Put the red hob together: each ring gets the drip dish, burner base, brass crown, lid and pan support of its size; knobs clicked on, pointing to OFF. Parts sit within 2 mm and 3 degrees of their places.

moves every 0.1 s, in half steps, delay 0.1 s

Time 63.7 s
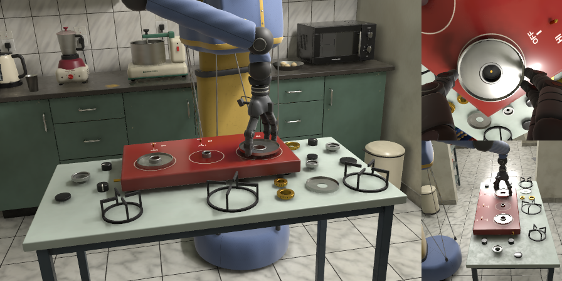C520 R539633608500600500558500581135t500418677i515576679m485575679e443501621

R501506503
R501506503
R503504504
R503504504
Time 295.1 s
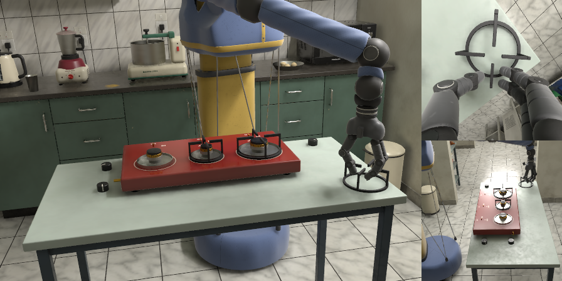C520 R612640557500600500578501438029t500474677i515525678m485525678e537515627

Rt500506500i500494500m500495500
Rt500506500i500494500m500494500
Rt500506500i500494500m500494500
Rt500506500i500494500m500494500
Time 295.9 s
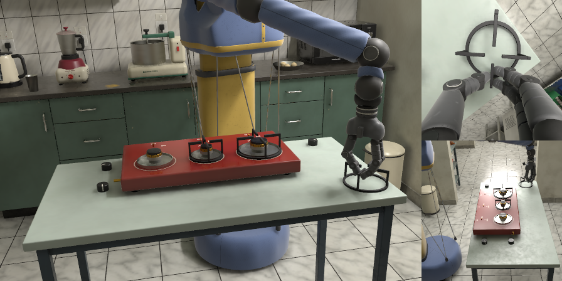C520 R612640557500600500578501438003t500487678i515512679m485513679e537515627

Rt500513494i500490496m500491496
Rt500524488i500483492m500484492
Rt500531483i500477488m500478489
hold
Rt500528484
Rm500478489
hold
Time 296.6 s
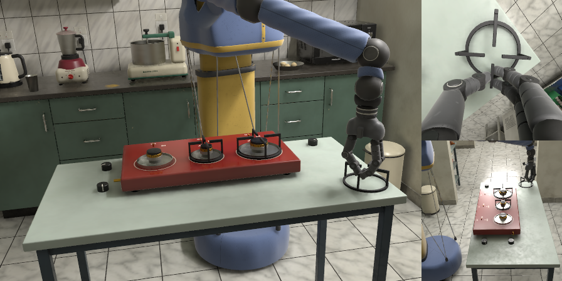C520 R612640557500600500578500438000t500489676i515511678m485511678e537515627

hold
R498490503
R498484503
R500474504
R500466504
R500454504e507476499
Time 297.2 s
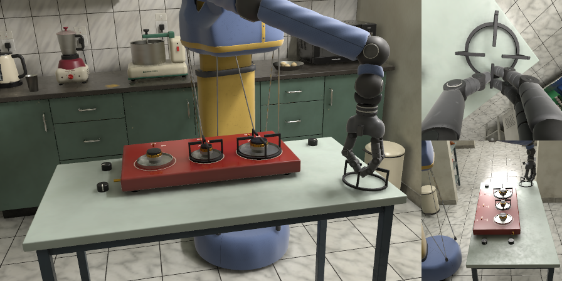C520 R612638557499600500578500438000t500489676i515511678m485511678e536514626

R500444504
R500434504
R498428503
R498420503502498501500
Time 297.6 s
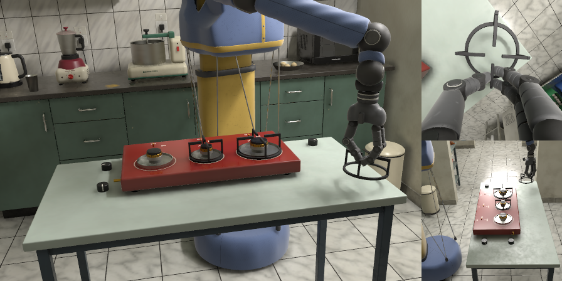C520 R612628557500600500578500438000t500489676i515511678m485511678e532506624

R496416503502496501500
R485416506503492499500e483446493
R469424510503488499500e466432488
R444446510503486499500e445446483
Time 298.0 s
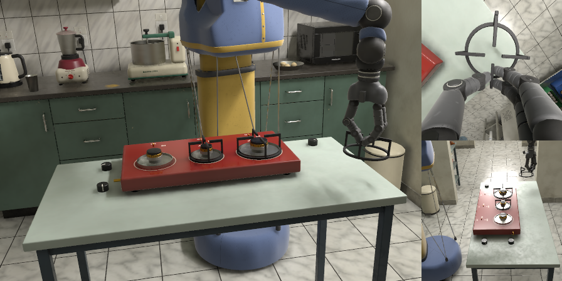C520 R611611557500600500580500440000t500489676i515511678m485511678e527495622

R429468508503486499500e433468481
R418492511503486499500e424488480
R418500516503486499500e420494483
R419496514503486499500e418492486
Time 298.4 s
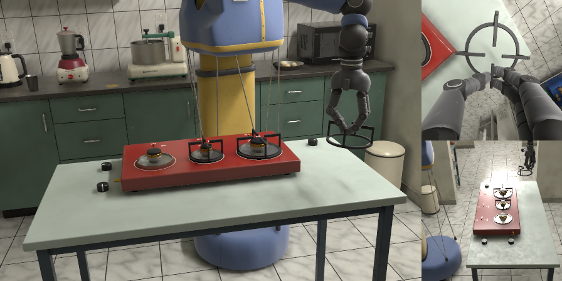C520 R599604559500600500585500448000t500489676i515511678m485511678e510485617

R416494515503486499500e419494489
R417492513503486499500e422492493
R417492513503486499500e425492495
R419498514503486499500e429498497
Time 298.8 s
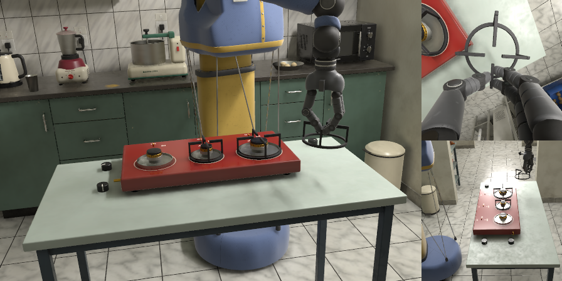C520 R580604562501600501591500458000t500489676i515511678m485511678e491482615

R420498512503486499500e429496499
R419498514503486499500e430498502
R419494514503488499500e431494505
R419494514503488499500
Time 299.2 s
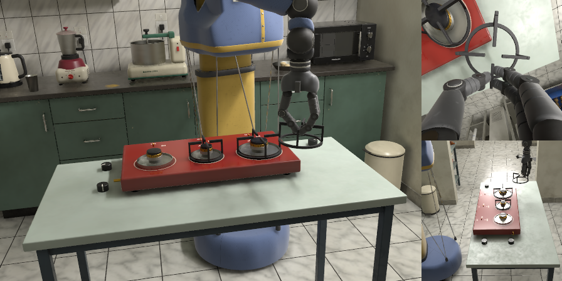C520 R562605565501600502595499468000t500489676i515511678m485511678e473479616

R419496514503486499500
R420494512503486499500
R419494514503486499500
R417494513502486501500
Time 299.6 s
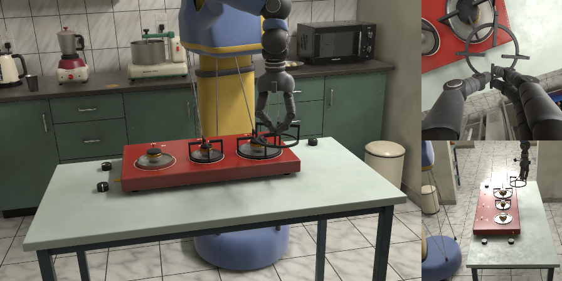C520 R545605567502600503597499477000t500489676i515511678m485511678e456478618

R417496513502486501500
R420496512503486499500
R419496514503486499500i500476488m500479490
R420494517503486499500
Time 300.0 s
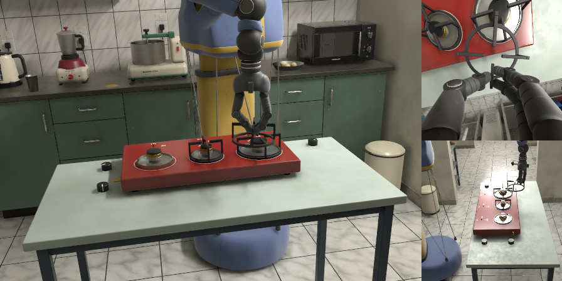C520 R527605570502600504599498488000t500489676i515511678m485511678e440477622

R420494517502486501500
R418494516502486501500
R417496513503486499500
R418496511503486499500e444500526
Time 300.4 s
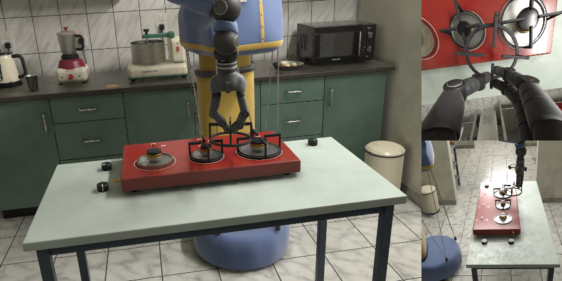C520 R510604573502600505600498498000t500489676i515511678m485511678e425477628

R418496511502488501500e450498524
R420494512502488501500e449502526
R420496512502486501500e448504528
R420496512503486499500e449506529
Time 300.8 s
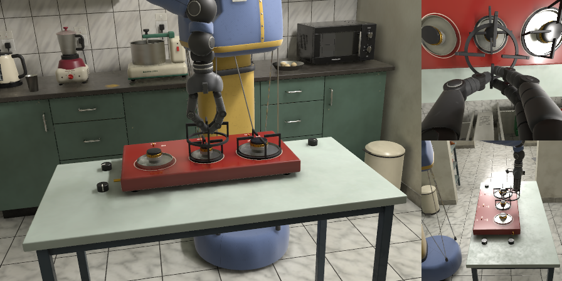C520 R492604575502600506600497508000t500489676i515511678m485511678e412477635

R422494509503488499500e454504529
R422496509502492501500e453506531
R421496511e452510533
R421492511e451508534
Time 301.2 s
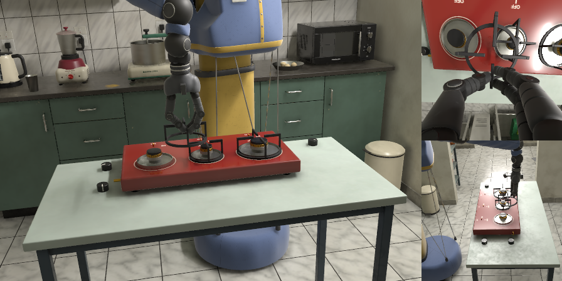C520 R475605578503600507599496516000t500489676i515511678m485511678e401478643

R417498513e453510535
R416500515e454512536
R423506514e458516534
R443522512e476518519
